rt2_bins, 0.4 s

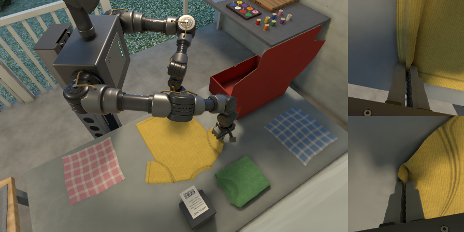R 655 -185 794, 0 0 -100, -82 -57 0, 3. L 401 36 794, 0 -1 -100, -82 -57 0, 4. Base. Camera 488 -735 1777, -8 57 -82, 100 8 -5

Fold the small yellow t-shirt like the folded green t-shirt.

0 125 126 144 131 123 126 254 127 128 132 132 125 128 240 128 128 128
